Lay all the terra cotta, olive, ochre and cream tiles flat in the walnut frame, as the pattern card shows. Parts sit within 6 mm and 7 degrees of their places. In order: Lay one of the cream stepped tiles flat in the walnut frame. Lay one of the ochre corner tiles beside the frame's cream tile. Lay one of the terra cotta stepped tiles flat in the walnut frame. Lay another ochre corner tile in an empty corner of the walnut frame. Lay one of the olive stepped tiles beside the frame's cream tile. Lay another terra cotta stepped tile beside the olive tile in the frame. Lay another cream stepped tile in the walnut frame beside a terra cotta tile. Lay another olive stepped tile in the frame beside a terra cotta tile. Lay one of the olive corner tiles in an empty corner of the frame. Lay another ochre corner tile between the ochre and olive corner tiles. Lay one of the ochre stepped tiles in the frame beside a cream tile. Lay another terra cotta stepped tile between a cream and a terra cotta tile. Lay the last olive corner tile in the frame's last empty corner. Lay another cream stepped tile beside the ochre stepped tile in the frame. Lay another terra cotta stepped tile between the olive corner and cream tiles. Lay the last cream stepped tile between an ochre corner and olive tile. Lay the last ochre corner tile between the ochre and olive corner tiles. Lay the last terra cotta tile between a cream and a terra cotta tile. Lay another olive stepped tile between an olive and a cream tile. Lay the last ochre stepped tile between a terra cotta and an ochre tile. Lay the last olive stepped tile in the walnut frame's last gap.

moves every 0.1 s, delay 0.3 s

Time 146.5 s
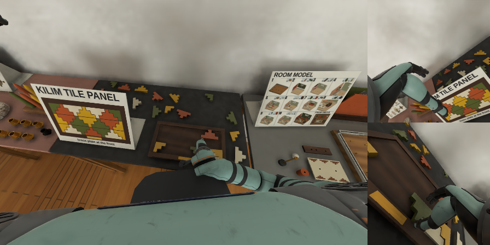C559 R519644298504600499513500599058t514503605i518573606m503573606e585619256 L400529320500600500509500400080t513510603i518411604m503410605e381502228 E495556

R485497546501505502500e480496533
R484498551501506502500t500501500e478493537
R483498553501506502500e477489538
R483498553501506501500e476485538
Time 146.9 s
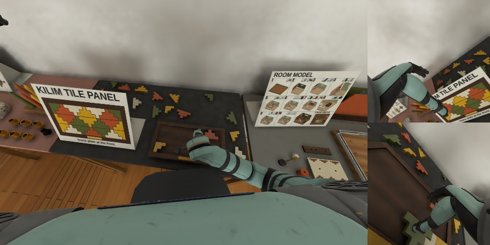C559 R514642311502600499518500598066t513499605i518578606m503578606e578620262 L400529320500600500509500400080t513510603i518411604m503410605e381502228 E495556

R483498552501506501500e476482538
R483498551501505501500e476480537
R485503548501505501500e478479533
R487508541501505501500e480479528
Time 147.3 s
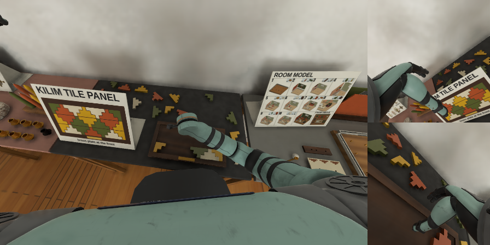C559 R506642334501600499527501596065t513500605i518578606m503578606e567615278 L401530320500600500509500400080t513510603i518411604m503410605e381502227 E495556

R491508530502503501500
R495506520502502500500
R499502510
R500499502
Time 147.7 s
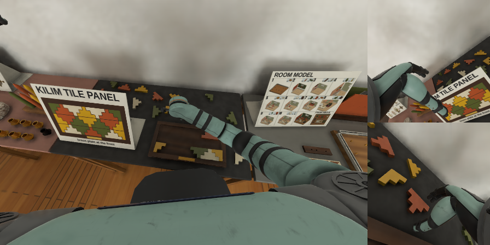C559 R499644353500600499534501594065t513500605i518578606m503578606e557606292 L401529319500600500509500400080t513510603i518411604m503410605e381502227 E495556

hold
R501499499
R501500499
R501508500500500501500
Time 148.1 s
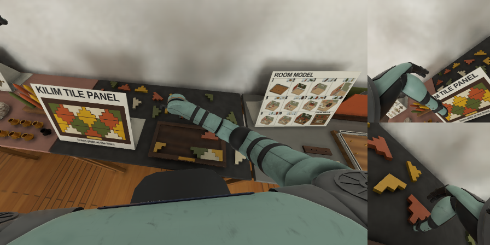C559 R498646357501600500535500594065t513500605i518578606m503578606e554603295 L401529319500600500509500400080t513510603i518411604m503410605e381502227 E495556

R500516500501500502500
R500516499
R501512499t500502500i500498500m500498500
R501507499t500508500i500493500m500492500
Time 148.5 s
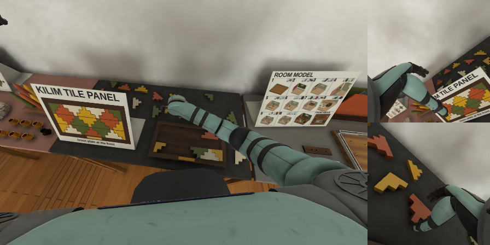C559 R498649357500600500535500594065t513500605i518578606m503578606e554603295 L401529319500600500509500400080t513510603i518411604m503410605e381502227 E495556

R501503499t500511500i500489500m500488500
Rt500511500i500489500m500488500
R501499499t500511500i500489500m500488500
Rt500505500i500498500m500499499
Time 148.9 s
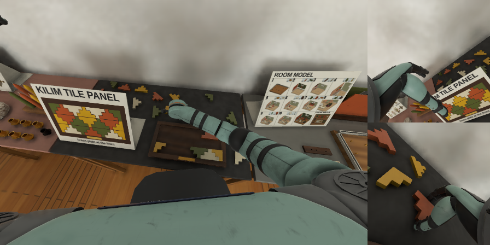C559 R498654357499600501535500594057t513504605i518574606m503574606e554604294 L401529319500600500509500400080t513510603i518411604m503410605e381502227 E495556

R501497499t501519498i500491499m500496498
R501493499t502532493i499484497m500492497
R501489499t502534492i499481496m500489497
R501488498500495500500t502534491i499478495m501486497
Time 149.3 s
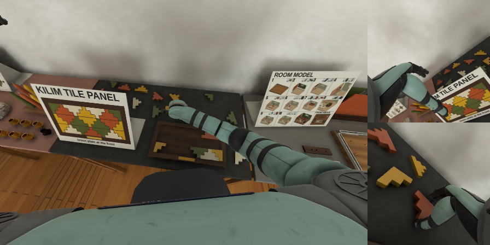C559 R498654357499600501535500594049t513507605i518568606m503569606e553604294 L401529319500600500509500400080t513510603i518411604m503410605e381502227 E495556

R501488496500489499500e514496505
R501486495499481499500e522493508
R501482493499474500500m500486497e529491509
R501480491500468500500e534488509
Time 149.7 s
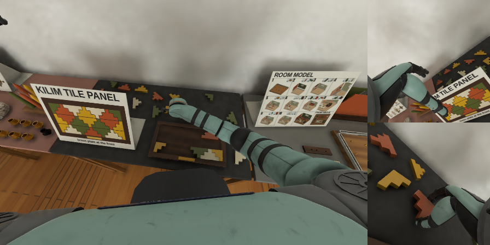C559 R498650357499600501530500595047t513509605i517569605m503569605e555604294 L401529319500600500509500400080t513510603i518411604m503410605e381502227 E495556

R500481488500465500500e535485509
R500487482499464500500e534484507
R501494477499464500500e532485504
R501497475499464501500e529485503
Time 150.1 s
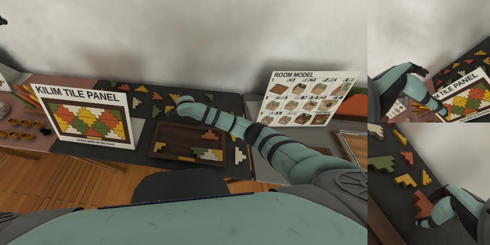C559 R498643354500600501489499599047t513509605i517568605m503569605e567600298 L401529319500600500509500400080t513510603i518411604m503410605e381502227 E495556

R501498475499464501500e526483504
R501498475499463501500
R502499475499463501500
R503498475499464501500
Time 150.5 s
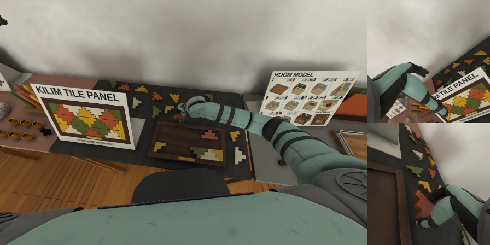C559 R498641344501600500439500580047t513509605i517568605m503568605e580594300 L401529319500600500509500400080t513510603i518411604m503410605e381502227 E495556

R503498475499464500500
R503498475500464500500
R503498475499464500500
R504498475499463500500
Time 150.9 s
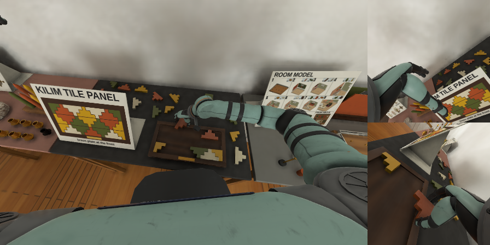C559 R498641333500600500407500536047t513509605i517568605m503568605e588586302 L400529319500600500509500400080t513510603i518411604m503410605e381502227 E495556

R505498476499463501500t500534491
R505498476499464500500
R505498475499464500500
R505498475499463500500
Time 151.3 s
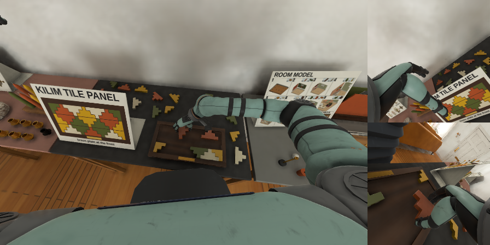C559 R500641322500600501402501482047t513509605i517568605m503568605e589579306 L401529319500600500509500400080t513510603i518411604m503410605e381502227 E495556

R505499475499463500500
R505501476499464500500
R506502477500464500500
R506502478500466500500
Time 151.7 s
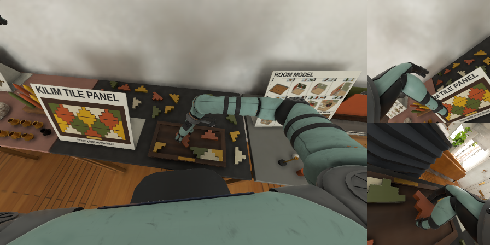C559 R502641312500600501426500433047t511509605i517568605m503569605e585579308 L401529319500600500509500400080t513510603i518411604m503410605e381502227 E495556

R505501480499470499500
R504500485500478499500
R503499489500485500500t503534491
R502499494500492500500
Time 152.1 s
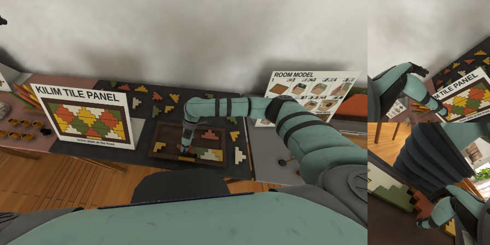C559 R504643302499600500468500405047t511509605i517568605m503569605e578579310 L401529319500600500509500400080t513510603i518411604m503410605e381502227 E495556

hold
hold
R501498499
R501499499
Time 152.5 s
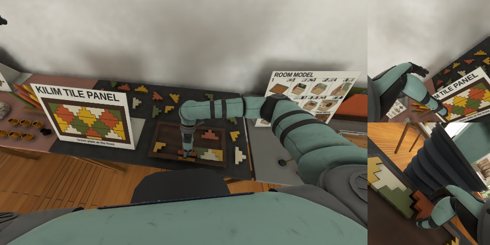C559 R505643298500600500487500401047t512509605i517568605m503569605e574579311 L401529319500600500509500400080t513510603i518411604m503410605e381502227 E495556

R501503498500501500500
R501507497500502500500
R502508498
R502507499500501501500
R501505501t504534491
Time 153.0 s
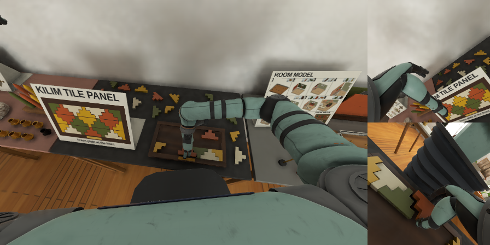C559 R505644298500600500486500401047t512509605i517568605m503569605e574580311 L401529319500600500509500400080t513510603i518411604m503410605e381502227 E495556

R500503502
R500502501501500500500
R501501499
R503501498
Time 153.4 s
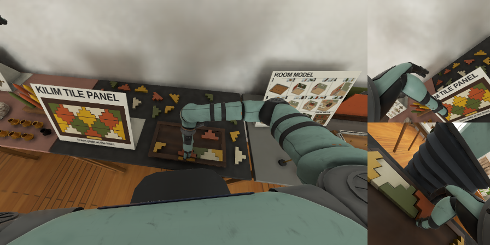C559 R505648299499600500485500401047t512509605i517568605m503569605e574582310 L401529319500600500509500400080t513510603i518411604m503410605e381502227 E495556

R504501497t502526495i500484497m500490498
Rt500509500i500494500m500497500
Rt501500500i500501500m500501500
Rt500499500i500502500m500502500
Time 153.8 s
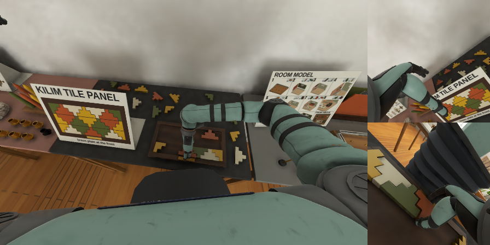C559 R506649299499600501485501401047t513509605i517568605m503568605e574583310 L401529319500600500509500400080t513510603i518411604m503410605e381502227 E495556

R501498498i500504500m500503500
R501492498t500500499i500505500m500504500
R502486498500501500500t500496499i500509500m500506500
R506484499500505500500t500492500i501510500m500509500
